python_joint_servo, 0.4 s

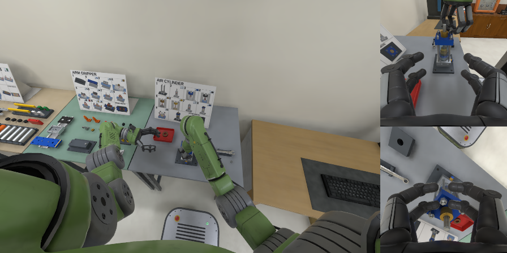R joints -36 -6 48 71 119 149 30, 421 49 150, 0 0 -100, -58 82 0, 15, tips 18 -15 131, 18 15 131, -18 15 131, -18 -15 130. L joints 39 17 42 11 134 -165 42, 461 259 160, 0 -97 -26, -100 0 0, 72, tips 18 44 147, 18 -44 147, -18 -43 147, -18 44 146. Torso joints 818. Base. Camera 106 13 835, 58 8 -81, 14 -99 0
right.servo_j([-0.629, -0.098, 0.830, 1.243, 2.080, 2.592, 0.528])
right.gripper.move(0.015)
right.move_thumb(0.018, -0.015, 0.131)
right.move_index(0.018, 0.015, 0.131)
right.move_middle(-0.018, 0.015, 0.131)
right.move_ring(-0.018, -0.015, 0.130)
left.servo_j([0.673, 0.298, 0.725, 0.190, 2.347, -2.881, 0.724])
left.gripper.move(0.072)
left.move_thumb(0.018, 0.044, 0.147)
left.move_index(0.018, -0.044, 0.147)
left.move_middle(-0.018, -0.043, 0.147)
left.move_ring(-0.018, 0.044, 0.146)
torso.move(0.818)
base.move(0.000, 0.000, 0.000)

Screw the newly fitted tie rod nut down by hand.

right.servo_j([-0.600, -0.139, 0.947, 1.126, 2.149, 2.508, -0.118])
right.move_index(0.018, 0.016, 0.131)
right.move_middle(-0.018, 0.016, 0.131)
left.move_middle(-0.018, -0.044, 0.147)
left.move_ring(-0.018, 0.044, 0.147)
